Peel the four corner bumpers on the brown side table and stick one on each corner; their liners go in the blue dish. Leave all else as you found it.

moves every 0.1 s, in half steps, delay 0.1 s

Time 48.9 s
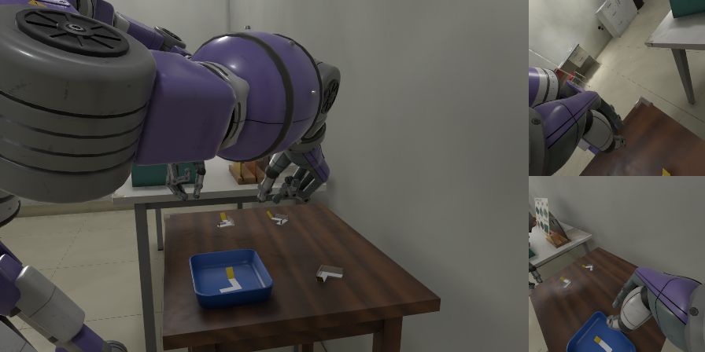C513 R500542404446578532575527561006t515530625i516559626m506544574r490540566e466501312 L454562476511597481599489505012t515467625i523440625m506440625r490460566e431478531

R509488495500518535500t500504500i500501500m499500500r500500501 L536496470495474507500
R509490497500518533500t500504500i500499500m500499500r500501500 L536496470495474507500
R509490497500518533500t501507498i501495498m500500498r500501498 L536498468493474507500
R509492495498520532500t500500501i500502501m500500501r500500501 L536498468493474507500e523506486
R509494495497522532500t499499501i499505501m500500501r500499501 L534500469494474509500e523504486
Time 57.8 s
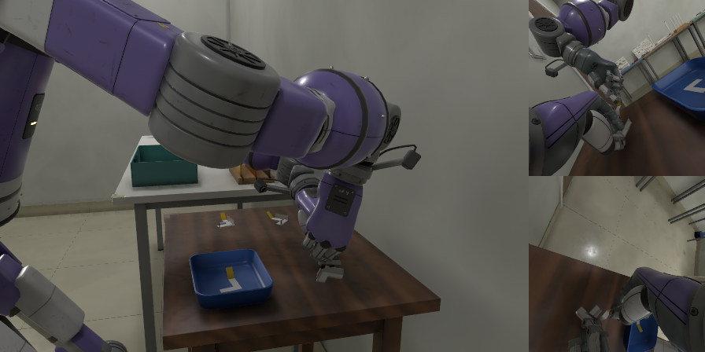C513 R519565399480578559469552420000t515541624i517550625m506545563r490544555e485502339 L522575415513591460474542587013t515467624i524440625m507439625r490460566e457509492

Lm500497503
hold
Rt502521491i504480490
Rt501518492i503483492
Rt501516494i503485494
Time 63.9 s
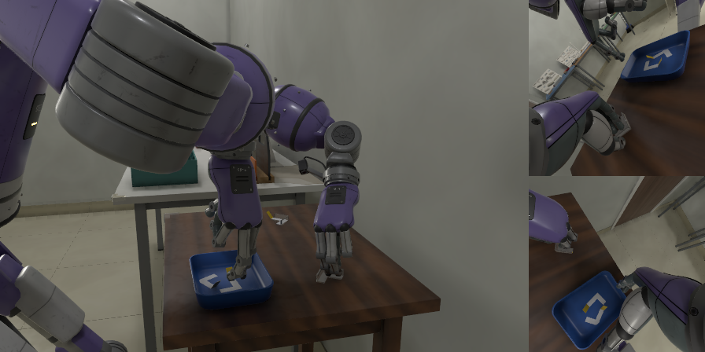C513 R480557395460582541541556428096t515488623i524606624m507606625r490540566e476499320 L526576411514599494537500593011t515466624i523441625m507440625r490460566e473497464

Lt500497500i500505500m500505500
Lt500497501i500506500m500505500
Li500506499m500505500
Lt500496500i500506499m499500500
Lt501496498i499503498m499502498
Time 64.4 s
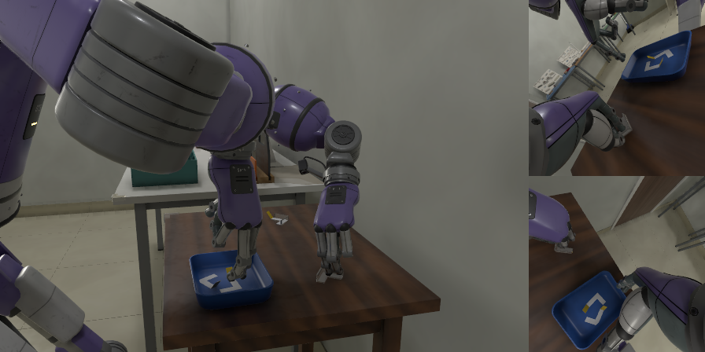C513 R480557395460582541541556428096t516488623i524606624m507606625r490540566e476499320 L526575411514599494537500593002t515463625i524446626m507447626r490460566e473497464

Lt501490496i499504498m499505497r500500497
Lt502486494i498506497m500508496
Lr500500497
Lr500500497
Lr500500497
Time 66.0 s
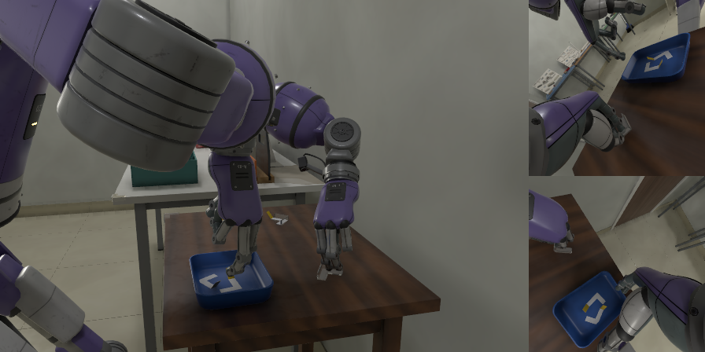C513 R481555395460582542540556428086t515497624i524597625m507601625r490540566e476498320 L526573411514599495537500593000t515461624i524447625m507448625r490458556e473495467

R510476504524504502500t500512500i500488500m500488500 L484448509478500486500t500491497m499505498
R511480504528504503500t500514500i500489500m500488500 L480460513472502483500
R511480504530506503500t500513500i500488500m500488500 L475472514469502482500t500489496m499506497
R511482504530506503500t500510500i500488500m500488500 L477480514469502482500t501488496i499505498
R513482504530506503500t500507500i500494500m500488500 L477482514469500482500t501487495i499506498m499507496
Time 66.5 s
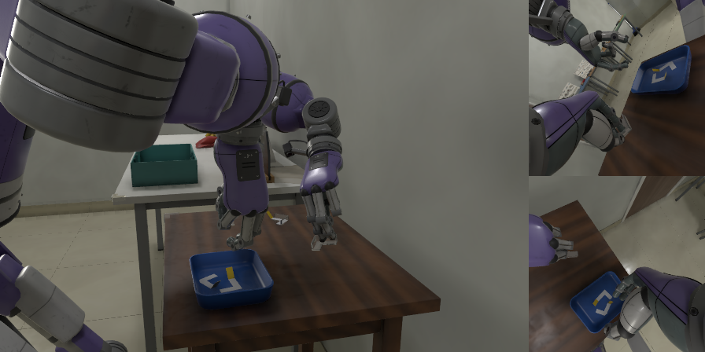C513 R483548397461570560536571440047t515518625i524578626m506581625r490540566e471494311 L522560413526593475539513591000t515461624i524447626m507448625r490457556e468494489

R514484502530506503500t500502500i500495500m500495500 L477484514469500482500
R513484504530506503500t500499500i500499500m500498500 L478486512469502480500
R513484504530506503500t500503499i500496499m500498499 L478490512469502480500
R513484504530506503500t500502500i500499500m500497500 L477490514469502480500e447544525
R511484504530504503500t500504499i500497499m500498499 L478490512469502480500e448542517
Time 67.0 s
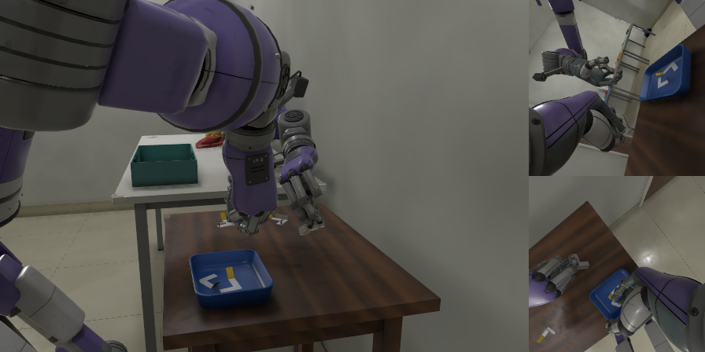C513 R487543399462550578531586460032t515523624i524569625m506571625r490540566e463490304 L517555416541577450543531585000t515461624i524447626m507448625r490457556e454505502

R511484504530504503500t501508498i500496499m500496499r500500497 L478490512467502480500e445548511
R511486504530506503500t500499500i500501500m500500501r500500501 L478490512469502482500e445554501
R513484506530506503500m500501501r500500501 L476488512469502482500e445554490
R513484506530506505500 L478484512469502480500e448550483
R511486506530506503500 L478482512469504480500e453546480
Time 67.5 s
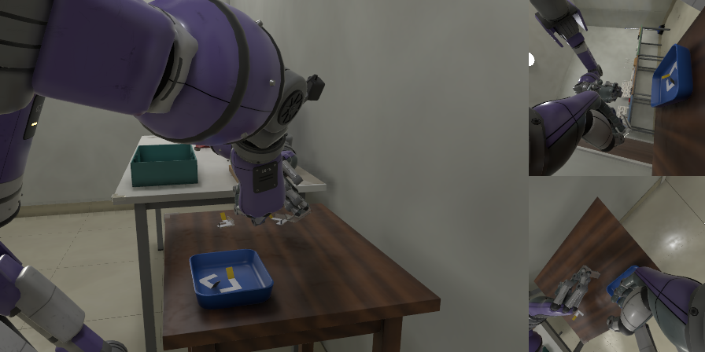C513 R490537400465525590527595484027t515526624i524568625m506569625r490540566e458487300 L511551418552551431552546572000t515461624i524447626m507448625r490457556e440518503

R511486506530506503500 L476480512471504481500e459542477
R511484506528506503500 L477474514471506481500e466534476
R513484506530506503500 L475464516471508479500e472530475
R513486508530506503500 L475450518475512479500e481524479
R511486508530506503500 L474432522479518480500e489518480
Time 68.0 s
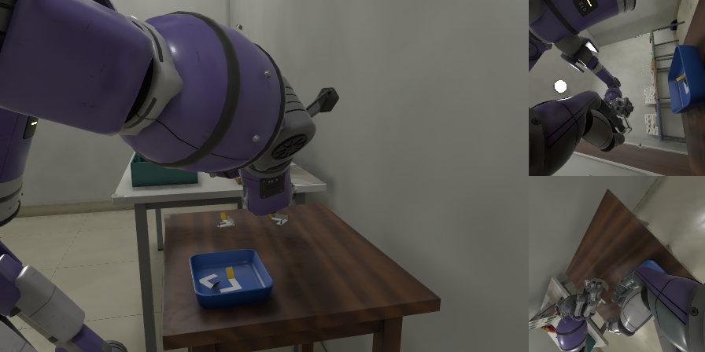C513 R493532402470499595524597509030t515524624i524569625m506569625r490540566e455489299 L505543422555520419564553556000t515461624i524447626m507448625r490457556e430528498

R510484510530506503500 L476418524485522481500e499512480
R512482514530506503500 L477414525493524484500e508506479
R506482525526504502500 L482422521498522487500e517500487
R497482538518502503500 L487438516500518490500
R492480545510502502500 L492458511499512494500
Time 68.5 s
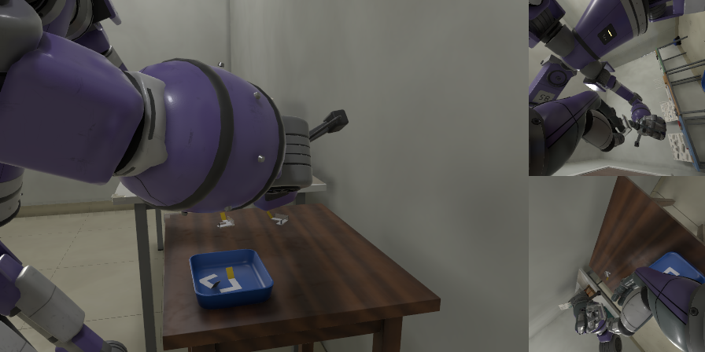C513 R496527406475473593522592533030t515524624i524569625m506569625r490540566e453496300 L498522428541503409580547537000t515461624i524447626m507448625r490457556e429530493

R490482545 L497478506
R491490531
hold
hold
R500500500
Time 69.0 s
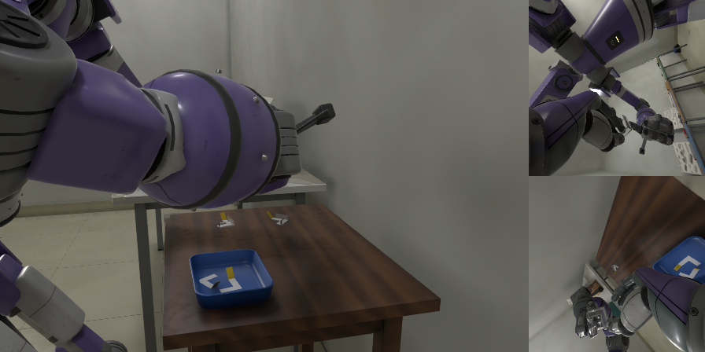C513 R494523415476469592522590537030t515524624i524569625m506569625r490540566e456499303 L497517429536502407583544533000t515461624i524447626m507448625r490457556e431529494

hold
R503496507500498502500
R505492517501492506500
R506490525502490511500e529508521
R505488529500492510500
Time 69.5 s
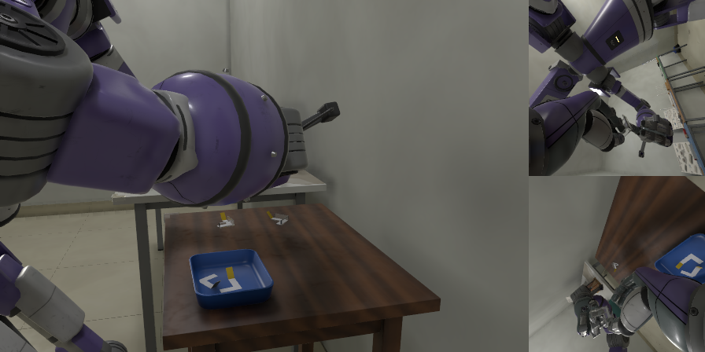C513 R495522417473467591518591538030t515524624i524569625m506569625r490540566e457500305 L497517429536502407583544533000t515461624i524447626m507448625r490457556e431529494

R501488529501494506500
R498490524
R495494517
hold
hold
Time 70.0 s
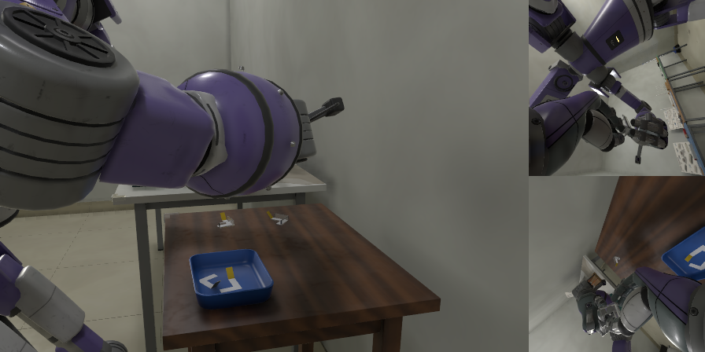C513 R495519424472466589513591539030t515524624i524569625m506569625r490540566e463501309 L497517429536502407583544533000t515461624i524447626m507448625r490457556e431529494

hold
R502500500t500504500i500496500m500495500
Lt500487496
Rt500504500i500496500m500495500
Rt500504500i500496500m500495500
Ri500496500m500495500
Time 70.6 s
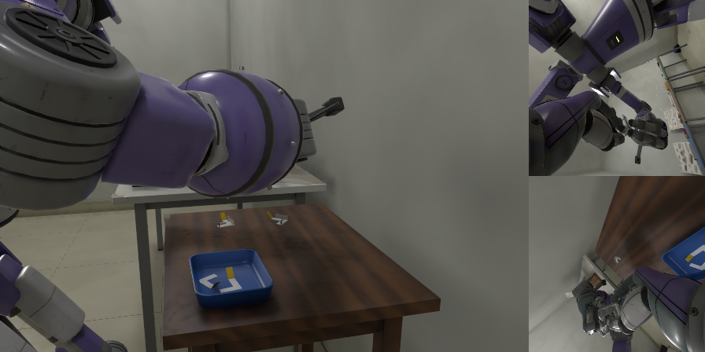C513 R495519424472466590513591539021t515528624i524565625m506564625r490540566e463502309 L497517429536502407583544533000t515461624i524447626m507448625r490457556e431529494

Rt500503500i500495500m500495500
Rt499500500i500499500m500499499
Rt500505498i499498499m500497498r500500499
R500500500t501511497i499495498m499495497r500500497
Rt501514496i499493498m499493497
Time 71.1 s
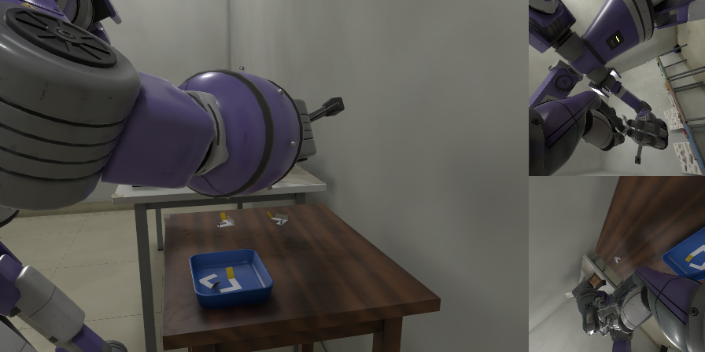C513 R495519424472466590513591539016t515531624i524563625m507561625r490540566e463502309 L497516429536502407583544533000t515460624i524447626m507448625r490457556e431529494

Rt501511497r500500497
Rt500510497i499493498m500493498r500500497
Lt500490496i499505498m499505497
Rt500510497i499492498r500500497 Lt500497499i500502499m500502499
Lt500501500i500499500m500499500
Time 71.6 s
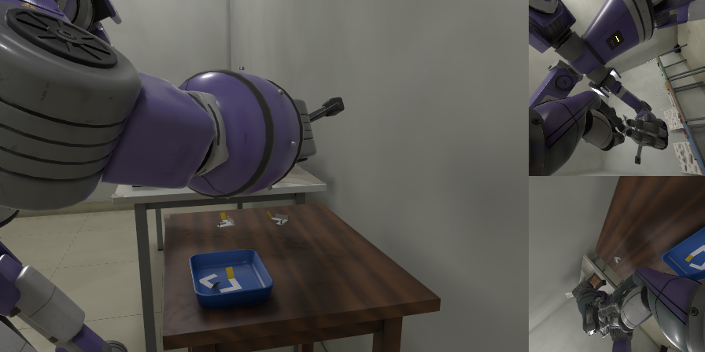C513 R495520424472466590513591539012t516533623i524562625m506560625r490540561e463502309 L497517429536502407583544533000t515460624i524447626m506447625r490457556e431529494

Rr500501497 Lt500502500m500499500
Lt500502500i499498500m500499500
Lt500502500i500498500m500498500
Rr500501498 Lt500504500i500494500m500495500r500501502
Lt500503500i500494499r500501505
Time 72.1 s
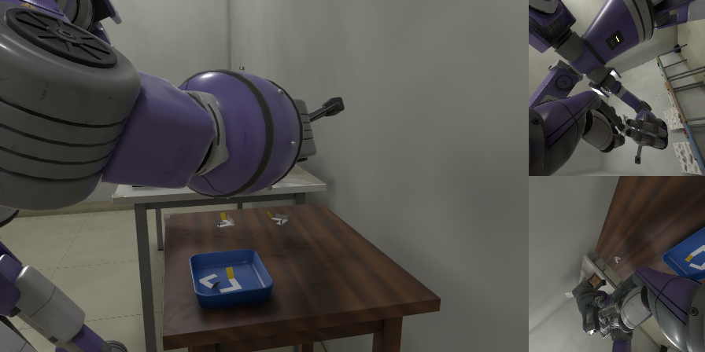C513 R495519424472466590513591539012t515533623i524561625m506559625r490541558e463502309 L497517429536502407583544533004t515463624i524444626m507445626r490457556e431529494

Rt501511497m500493497r500501499 Lr500501505
Li499496500m500498500r500501506
Rt501507498m500497499r500501500 Lr500501505
Rt501506498i500499500 Li500495502r500501504
Rt500497503i501501502m500501503r500498510 L498500500
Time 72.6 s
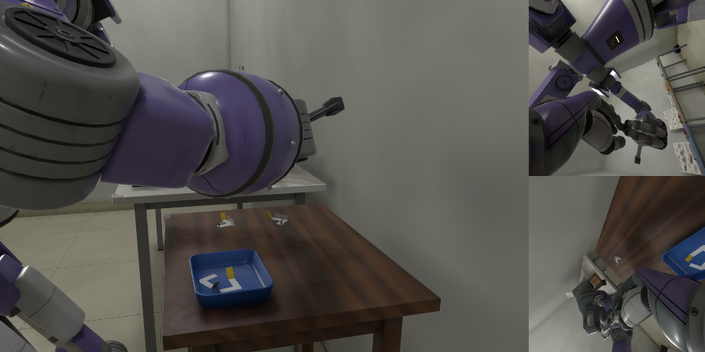C513 R495519423472466589513591539000t515540622i523554623m506552622r490543556e463501309 L497517429536502407583544533010t515466624i523441624m507440625r490459564e431529494

Rt500498503i501501502m500500503r500497510 L494498511i501495502
Rt500499502i500499501m500499502 L489498527
Rt501505500i500496500m500497500 L488500534i501498501
Ri500495500m500498500 L488500532i500502500
Rt501506498i500498499m500498499 L491500519i500503499
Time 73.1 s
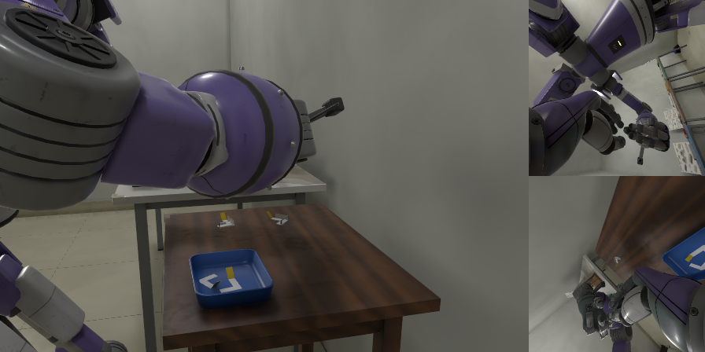C513 R495520424472466590513591539000t515540624i524553625m506551625r490540566e463502309 L495517435536502407583544533013t515466624i524437626m507440625r490459566e429529497

Rt501511496i499496498m500494497r500500497 L497500506i500503499
Rt501515494i498494497m500493496
Rr500500497
Rr500500497
Rr500500497
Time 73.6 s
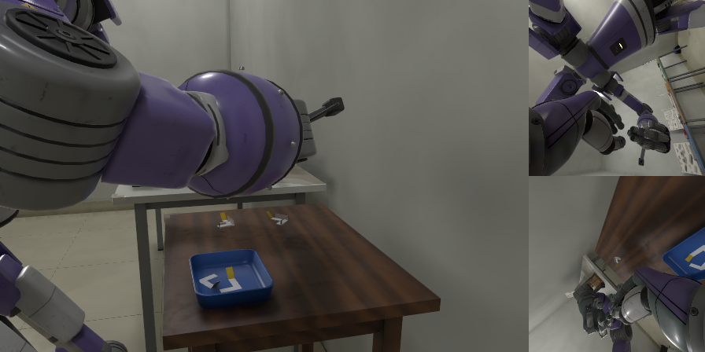C513 R495519424472466590513591539000t516544623i523551625m507550625r490540563e463502309 L494517437536502407583544533011t515466624i524440625m507440625r490459566e428529498

Rr500500497
Rr500501497
Rr500501497
hold
Rr500501498
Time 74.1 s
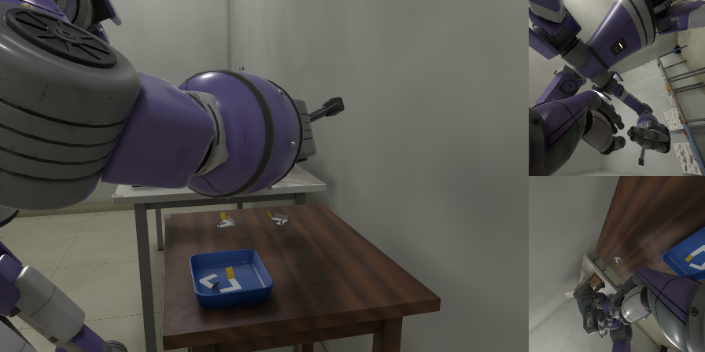C513 R495519424472466590513591539000t516544623i523551625m507550625r490541558e463502309 L494517437536502407583544533011t515466624i524440625m507440625r490459566e428529498

hold
Rr500501499
Rr500501499
hold
R503506505500498500500 L495500515
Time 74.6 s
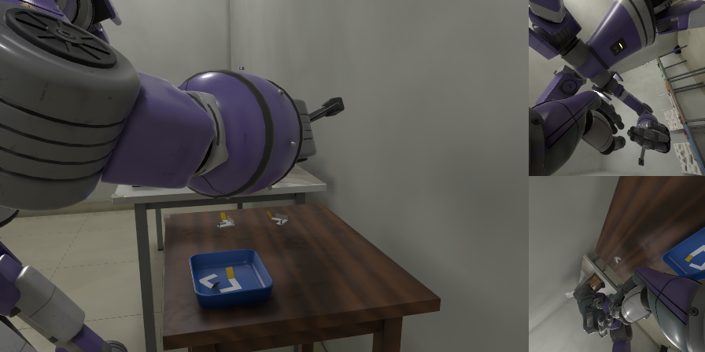C513 R495519424472466590513591539000t516544623i523551625m507550625r490543556e463502309 L494517437536502407583544533011t515466624i524440625m507440625r490459566e428529498

R508516512498496498500 L488498536
R513524517498494498500 L490504555503496507500e480486531
R515526519500494498500 L507512566505488515500e480482535
R517528521500494498500 L523518567506482523500e484482532
R517528521498494498500 L534520561507480528500
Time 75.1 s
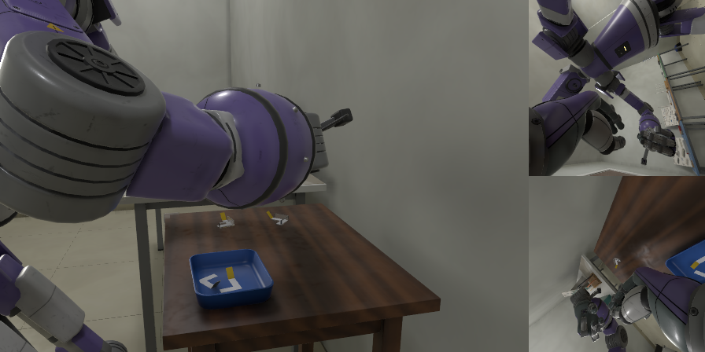C513 R498525427467466588512591539000t516544623i523551625m507550625r490543556e465505314 L494518449541507409578549539011t515466624i524440625m507440625r490459566e424526503

R517528521498494498500 L541520556509478530500
R515528521500496498500 L542520552509478530500
R515528521501494496500 L540520550509478532500
R515528519499494496500 L537520547509478530500
R515526519498494498500 L531520544507476530500
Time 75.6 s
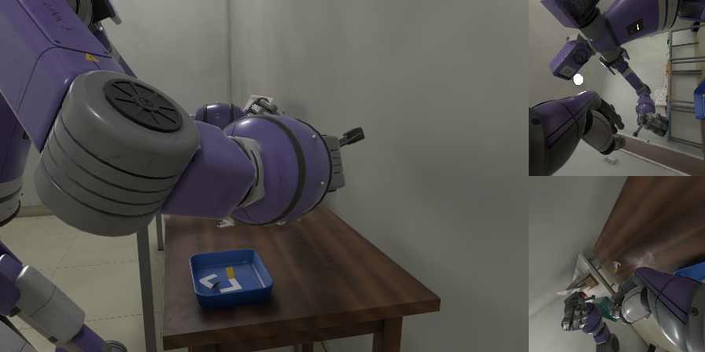C513 R502532433461467586513591540000t516544623i523551625m507550625r490543556e469511323 L505524464553527420552564556011t515466624i524440625m507440625r490459566e424522509

R515526519500496498500 L523518541507476530500
R515526519500496498500 L516518539507478530500e479484527
R515526519498494498500 L512516537507478530500e477482526
R515524519498494498500 L509516532505476529500e474484524
R515524519500496498500 L505516529505476529500
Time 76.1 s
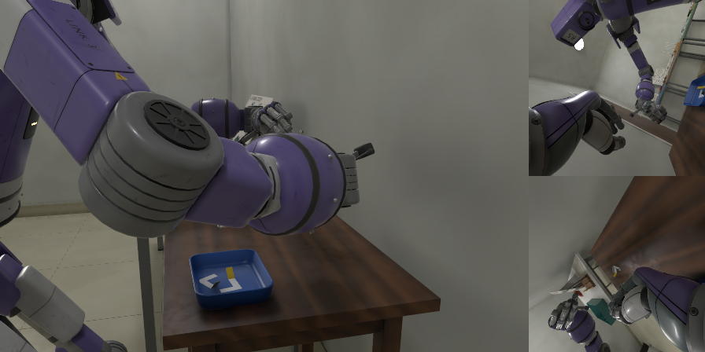C513 R506539438456468584512591540000t516544623i523551625m507550625r490543556e473515332 L510530475558547434520571568011t515466624i524440625m507440625r490459566e420518515

R513526518500496498500 L501516529505476529500
R513524518498496498500 L500514526505478529500
R513524518498494498500 L496514526505478531500
R513524518499494496500 L494514523505476531500
R513524518 L494514523505476529500
